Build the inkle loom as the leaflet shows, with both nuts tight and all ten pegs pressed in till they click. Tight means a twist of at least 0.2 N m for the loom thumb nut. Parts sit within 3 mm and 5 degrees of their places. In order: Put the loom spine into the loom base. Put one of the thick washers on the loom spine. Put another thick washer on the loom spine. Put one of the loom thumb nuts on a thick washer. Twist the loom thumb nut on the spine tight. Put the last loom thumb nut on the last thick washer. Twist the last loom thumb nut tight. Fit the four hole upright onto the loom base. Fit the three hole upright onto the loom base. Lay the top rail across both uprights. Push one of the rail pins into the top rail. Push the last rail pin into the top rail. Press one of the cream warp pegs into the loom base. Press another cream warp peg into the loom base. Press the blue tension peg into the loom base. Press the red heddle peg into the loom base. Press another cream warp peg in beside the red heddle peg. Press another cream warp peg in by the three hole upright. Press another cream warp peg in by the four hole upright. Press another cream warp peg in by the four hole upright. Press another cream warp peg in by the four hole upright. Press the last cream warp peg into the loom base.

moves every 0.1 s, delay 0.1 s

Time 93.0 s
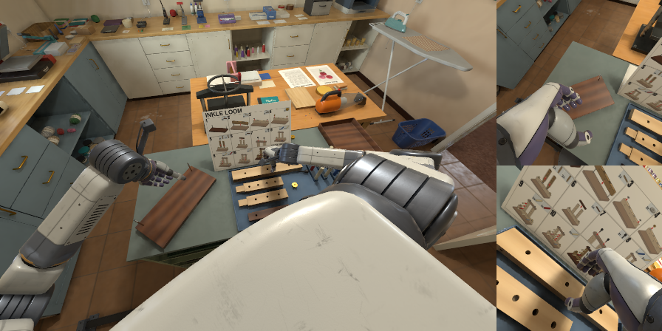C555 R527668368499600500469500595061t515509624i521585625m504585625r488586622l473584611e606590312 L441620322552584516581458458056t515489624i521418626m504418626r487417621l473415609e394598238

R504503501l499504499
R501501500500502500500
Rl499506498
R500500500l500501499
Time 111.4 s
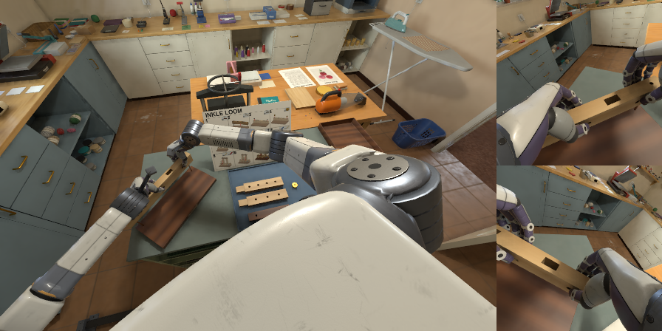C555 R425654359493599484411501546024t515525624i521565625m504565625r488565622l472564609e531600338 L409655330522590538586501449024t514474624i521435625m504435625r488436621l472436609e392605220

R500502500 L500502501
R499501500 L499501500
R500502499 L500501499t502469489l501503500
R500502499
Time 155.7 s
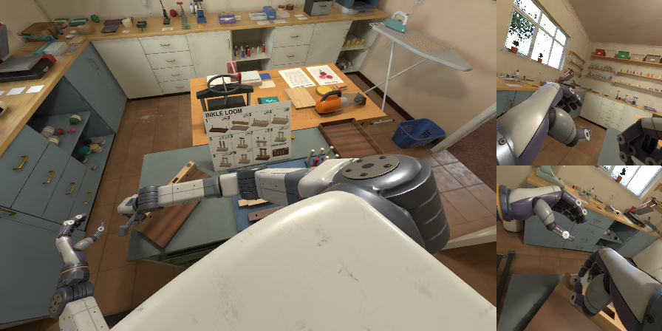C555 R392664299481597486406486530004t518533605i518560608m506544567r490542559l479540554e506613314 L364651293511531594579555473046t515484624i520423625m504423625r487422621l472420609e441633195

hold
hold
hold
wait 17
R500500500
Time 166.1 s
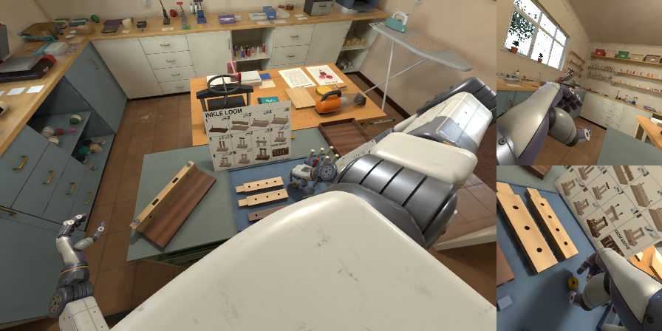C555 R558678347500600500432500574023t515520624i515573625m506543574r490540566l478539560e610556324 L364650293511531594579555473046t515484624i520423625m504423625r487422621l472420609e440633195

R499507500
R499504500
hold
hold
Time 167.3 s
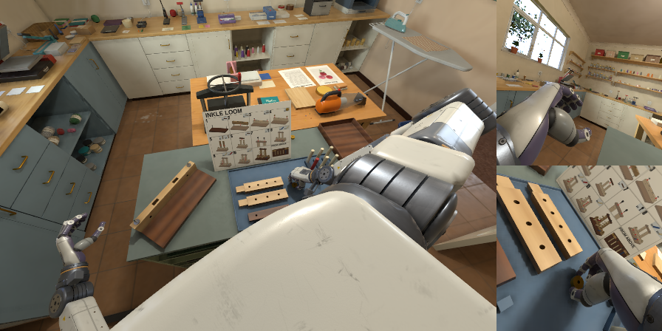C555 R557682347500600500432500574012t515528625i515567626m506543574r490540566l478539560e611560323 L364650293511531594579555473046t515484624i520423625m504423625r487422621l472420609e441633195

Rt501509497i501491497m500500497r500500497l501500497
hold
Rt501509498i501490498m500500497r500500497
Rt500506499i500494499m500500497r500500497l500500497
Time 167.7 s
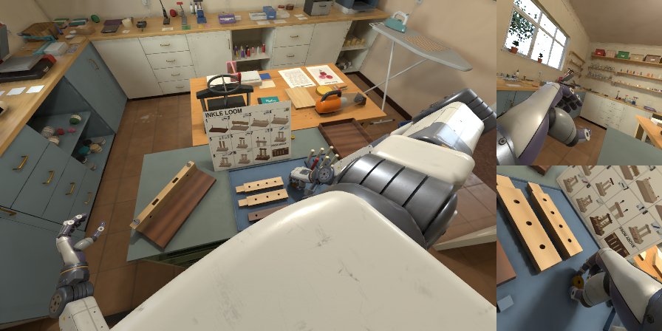C555 R558682347500600500432500574010t515529624i515565625m507543571r490540564l479539557e611560323 L364650293511531594579555473046t515484624i520423625m504423625r487422621l472420609e441633195

Rt500504499i500495499m500500497
Rm500500497r500501498
Rt500505499i501496499l500501499
hold
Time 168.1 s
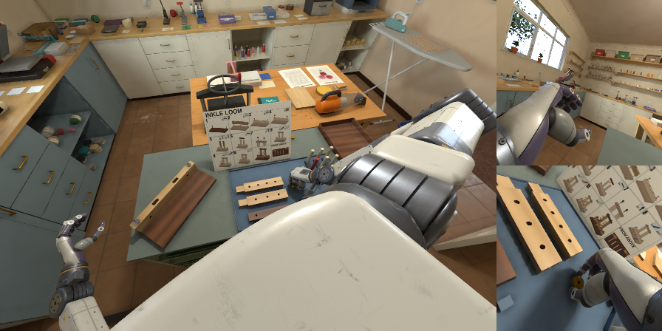C555 R558682347500600500432500574011t515528624i515565625m507543568r490540561l479539555e611560323 L364650293511531594579555473046t515484624i520423625m504423625r487422621l472420609e441633195

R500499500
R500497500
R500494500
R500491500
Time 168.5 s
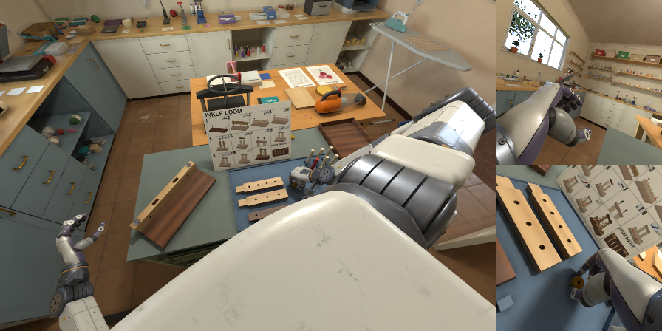C555 R558681347500600500432500574011t515529624i515565625m507543567r490541560l478540554e610560323 L364650293511531594579555473046t515484624i520423625m504423625r487422621l472420609e440633195

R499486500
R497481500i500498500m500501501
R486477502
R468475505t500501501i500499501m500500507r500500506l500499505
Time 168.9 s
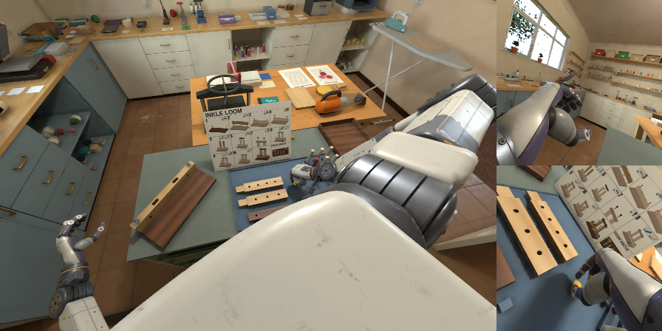C555 R557675347501600500432500574004t515533623i516561625m507544568r490541560l478540554e610554325 L364650293511531594579555473046t515484624i520423625m504423625r487422621l472420609e440633195

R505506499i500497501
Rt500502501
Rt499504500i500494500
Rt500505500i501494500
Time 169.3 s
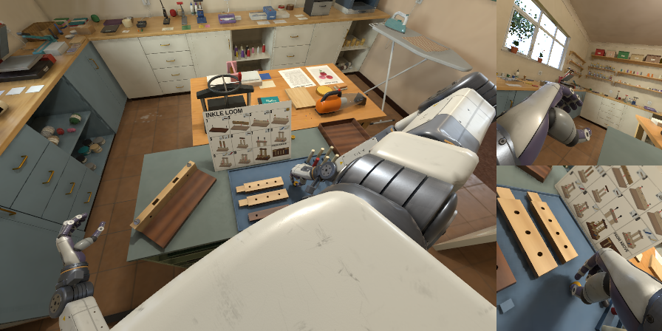C555 R557675347500600500432500574001t515535624i516559626m507543574r490541566l478539559e610553325 L364651293511531594579555473046t515484624i520423625m504423625r487422621l472420609e441633195

Rt500505500i501494500
R500499500t500491500i499506500
R501496501t500481500i498521500
R502493501
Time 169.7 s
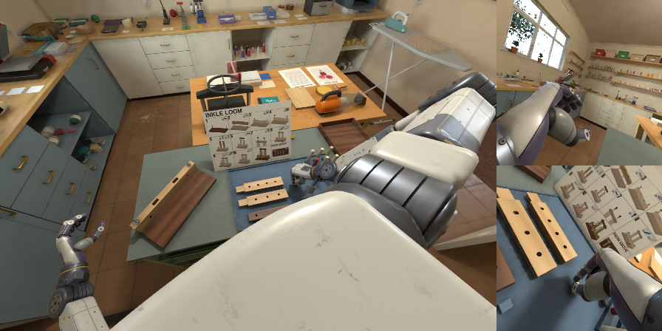C555 R557675347500600500432500574000t515535625i516556626m507543574r490541566l478539559e610553325 L364651293511531594579555473046t515484624i520423625m504423625r487422621l472420609e441633195

R503492501i500514499
R502493500i500504499
R501496500
hold
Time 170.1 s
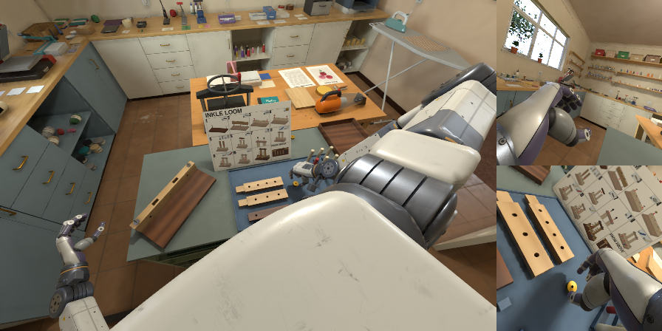C555 R558672348500600500432500574024t515520624i515574625m507543574r490541566l478539559e609550326 L364650293511531594579555473046t515484624i520423625m504423625r487422621l472420609e440633195

hold
hold
R503504502
R505509505
R505515506
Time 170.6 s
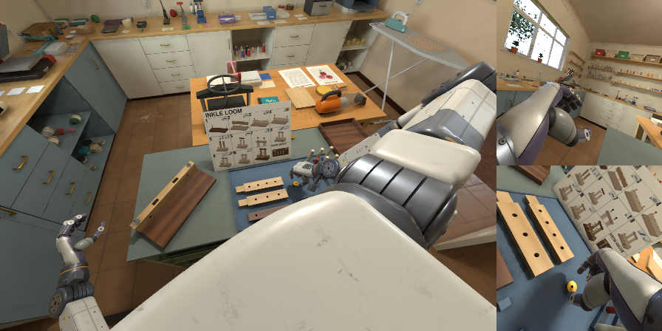C555 R558672348500600500432500574024t515519624i515574625m507543574r490541566l478539559e609550326 L364650293511531594579555473046t515484624i520423625m504423625r487422621l472420609e441633195

R504517505
R503517503
R502515501
R500510500
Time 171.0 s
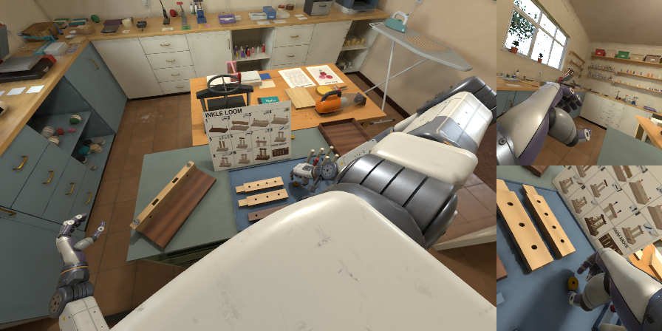C555 R560679350500600500432500574024t515519624i515574625m507543574r490541566l478539559e610556324 L364650293511531594579555473046t515484624i520423625m504423625r487422621l472420609e440633195

R499506499
hold
R500501500
hold
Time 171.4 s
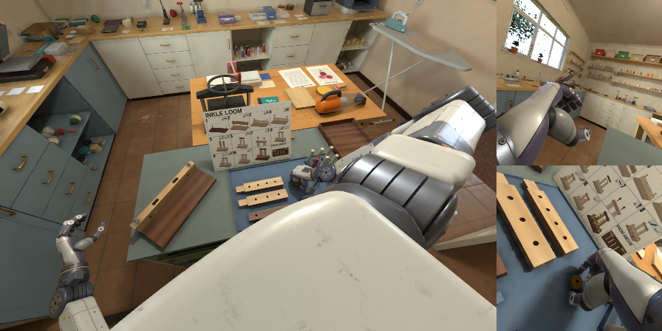C555 R560682350500600500432500574024t515519624i515574625m507543574r490541566l478539559e610559323 L364650293511531594579555473046t515484624i520423625m504423625r487422621l472420609e441633195

hold
R500501500t500506500i500495500
R500501499
Rt500506500i500495500
Rt500505500i500495500
Rt500504500i500494500
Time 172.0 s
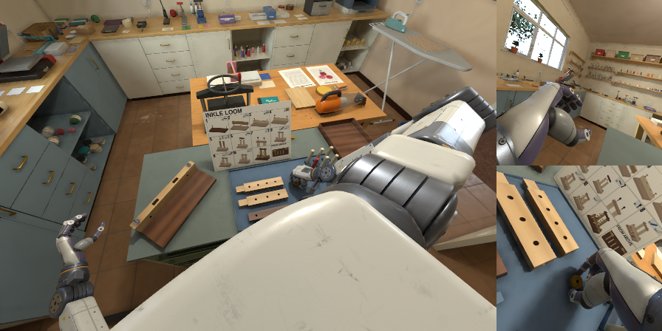C555 R560682350500600500432500574018t515524624i515571625m507543574r490541566l478539559e610560323 L364650293511531594579555473046t515484624i520423625m504423625r487422621l472420609e441633195

Rt500504500i500494500
Rt500504500i501494500
R500501500t500503499i501495499r500500499
Rt500507498i501491498m500500497r500500498l501500498
Rt501510497i502489496r500500497
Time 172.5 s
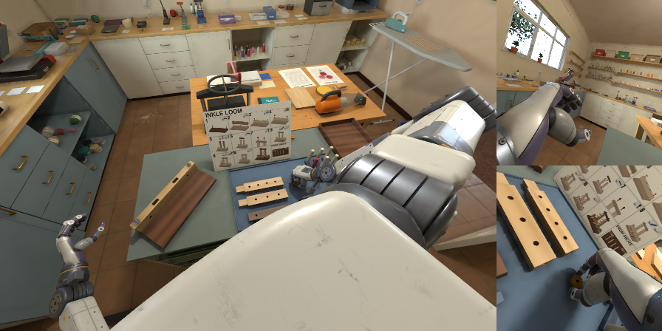C555 R560682350500600500432500574012t515528625i515567626m507543574r490541566l478539559e610559323 L364650293511531594579555473046t515484624i520423625m504423625r487422621l472420609e441633195

Ri501490497m500500497r500500497l501501497
Rt501511497i502489497m500500497r500500497
Rt501508498i501492498m500500497r500500497l500500498
R500499500i501493499m500500497r500500497l500500498
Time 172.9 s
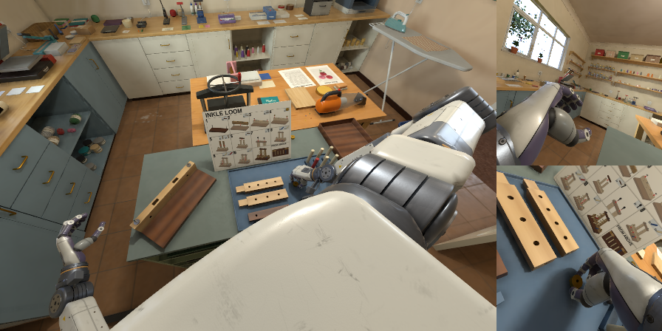C555 R560682349500600500432500574011t515529624i515566625m507543571r490541563l479540556e610560323 L364650293511531594579555473046t515484624i520423625m504423625r487422621l472420609e441633195

R500497500t500505499i500495499m500500497r500500497l500500498
R500494500i500494499r499501498
R500490501
R499486501r500501500
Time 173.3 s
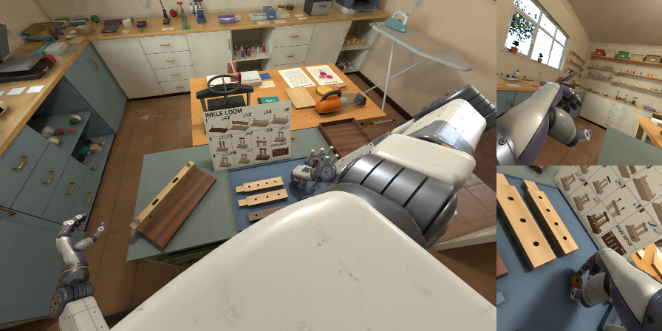C555 R560681349500600500432500574011t515528624i515566626m507544567r490541559l479540554e610558323 L364650293511531594579555473046t515484624i520423625m504423625r487422621l472420609e440633195

R496480501
R485477502
R469475505
R454477508
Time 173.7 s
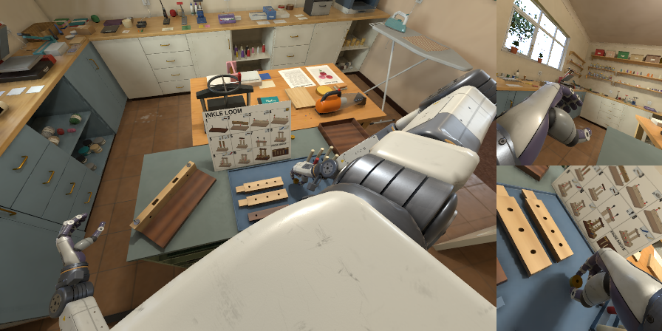C555 R557674350501600500432500574011t515528624i515566626m507544567r490541559l479540554e609552325 L364650293511531594579555473046t515484624i520423625m504423625r487422621l472420609e440633195

R445481508
R439485508500500500500
R435487508
R433489509
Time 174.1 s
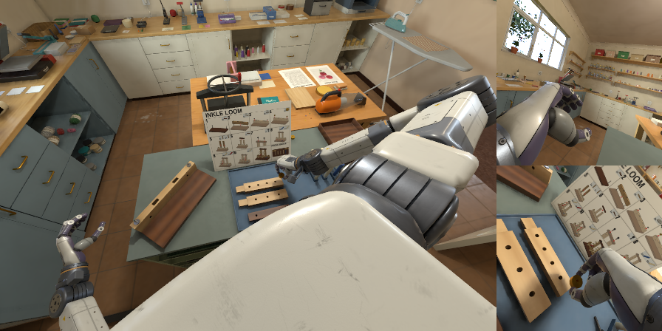C555 R537666353500600500433500574011t515528624i515566626m507544567r490542559l479540554e609557325 L364650293511531594579555473046t515484624i520423625m504423625r487422621l472420609e441633195

R434491509
R434492510
R436492509
R435491509
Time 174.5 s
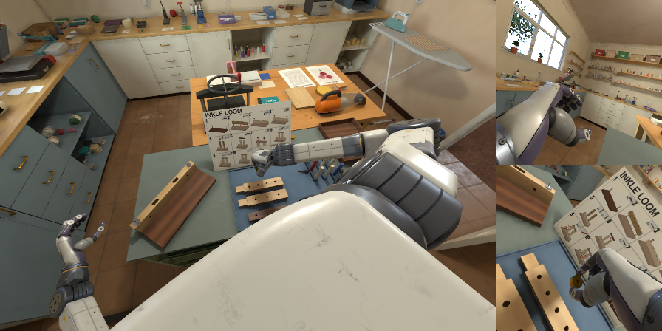C555 R513662356500600500433500574012t515528624i515566626m507544567r490542559l479540554e602580325 L364650293511531594579555473046t515484624i520423625m504423625r487422621l472420609e440633195

R436490509m499500501l500500501e450541513
R437490508r499500501
R437489508
R437489508
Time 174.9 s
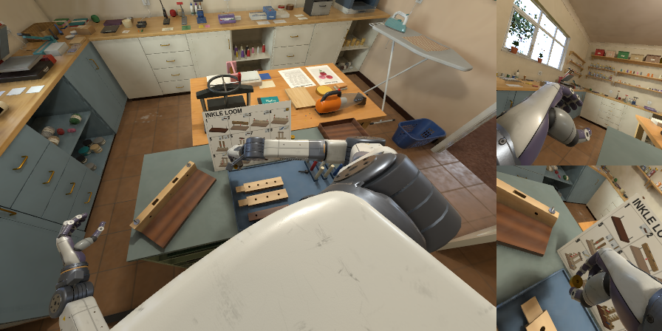C555 R484658360501600500432500574011t515528624i515566626m506543567r490542560l478540554e582598329 L364650293511531594579555473046t515484624i520423625m504423625r487422621l472420609e440633195

R435489509t500507499i501492498m500501500r500500499l501500499
R435490510t500508498i501491498m500501499
R435490509t501509498m500501498r500501498l500501498
R436490509t501510497i502490497m500500497r500501498
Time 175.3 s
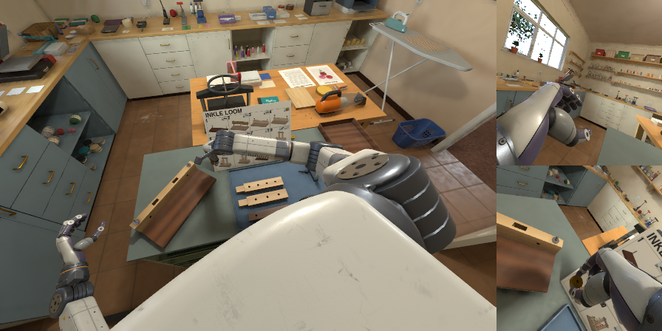C555 R458654363501600500432501574012t515528624i515566626m506544567r490541560l479540554e558607333 L364650293511531594579555473046t515484624i520423625m504423625r487422621l472420609e441633195

R438491508t501511497i502488497m500500497r500501498l500501498
R448496507r500501498e447493501
R465506504i501489497r500501498l500501498
R483514502m500501499
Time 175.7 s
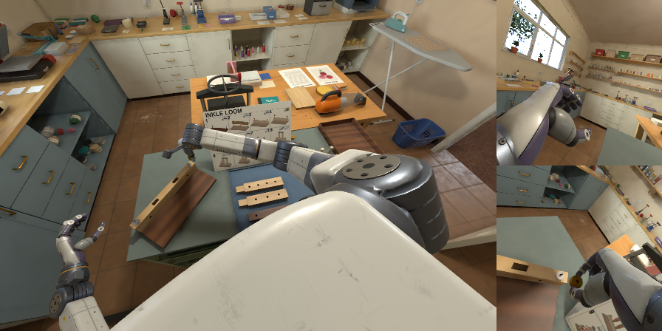C555 R434651366501600500432501574011t515528624i515565626m506544564r490542557l478541552e533606334 L364651293511531594579555473046t515484624i520423625m504423625r487422621l472420609e441633195

R495516500
R500511500
hold
R500502500
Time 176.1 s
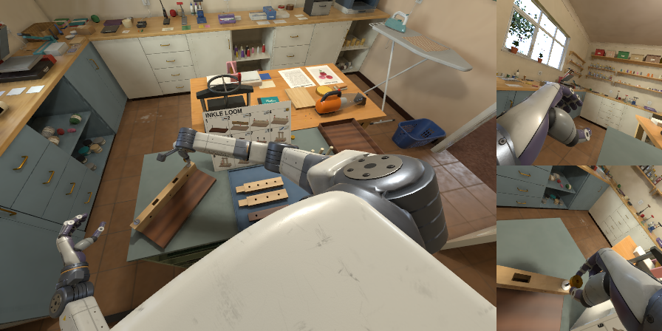C555 R429656367501600500432500574012t515528624i515565626m506545563r490543556l478542551e528607332 L364651293511531594579555473046t515484624i520423625m504423625r487422621l472420609e440633195

hold
hold
hold
R500502500
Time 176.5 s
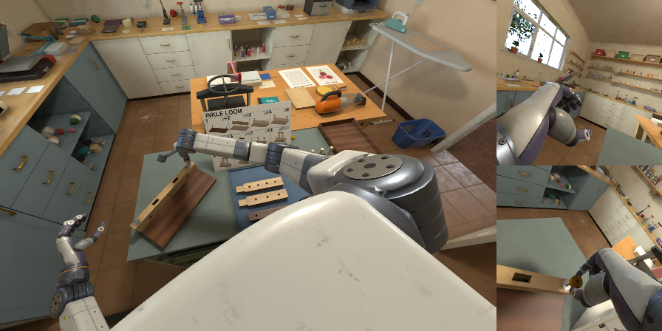C555 R429657367501600500433500574012t515528624i515565626m506545563r490543556l478542551e528607332 L364651293511531594579555473046t515484624i520423625m504423625r487422621l472420609e441633196

R500504499500500501500
R499506499
R500506499500500501500
R500505499500500501500
